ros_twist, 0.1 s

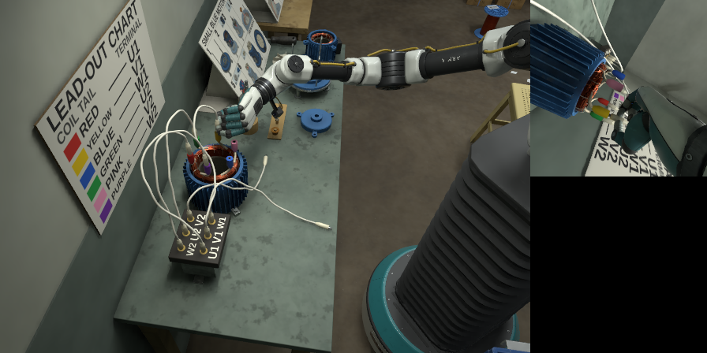R 643 -510 208, 93 -31 -18, 32 95 3, 0, tips 17 35 106, 19 55 108, 6 45 63, -10 43 56, -22 42 51. Base. Camera 888 214 911, -31 -56 -77, -88 48 0

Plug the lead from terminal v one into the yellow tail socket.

twist: {linear: {x: -0.001, y: 0.001, z: -0.017}, angular: {x: 0.00, y: 0.00, z: 0.00}}
gripper: {position: 0.000}
thumb: {thumb_x: 0.000, thumb_y: 0.000, thumb_z: 0.000}
index: {index_x: 0.000, index_y: 0.000, index_z: 0.000}
middle: {middle_x: 0.000, middle_y: 0.000, middle_z: 0.000}
ring: {ring_x: 0.000, ring_y: 0.000, ring_z: 0.000}
little: {little_x: 0.000, little_y: 0.000, little_z: 0.000}
cmd_vel: {linear: {x: 0.000, y: 0.000}, angular: {z: 0.00}}
